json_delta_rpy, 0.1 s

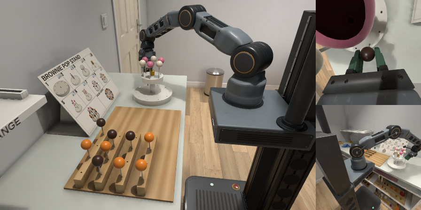R 516 -334 124, -2 32 -95, 100 6 -1, 32. Base. Camera 295 760 539, 13 -85 -50, -99 -14 -1

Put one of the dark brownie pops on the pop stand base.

{"arm": {"position": {"x": -0.3, "y": -0.1, "z": -2.8}, "grip": 0.30}}
